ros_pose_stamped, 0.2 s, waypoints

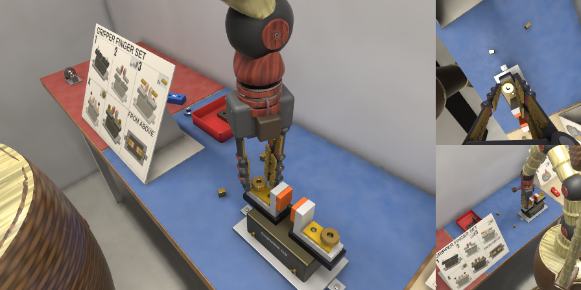R 430 -255 139, 0 0 -100, 75 -66 0, 35. Camera 100 -436 554, 58 47 -66, 57 -82 -9
pose: {position: {x: 0.4304, y: -0.2549, z: 0.1395}, orientation: {x: 0.912, y: 0.411, z: 0.000, w: 0.000}}
gripper: {position: 0.0347}

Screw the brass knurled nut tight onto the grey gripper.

pose: {position: {x: 0.4301, y: -0.2549, z: 0.1392}, orientation: {x: 0.785, y: 0.619, z: 0.000, w: 0.000}}
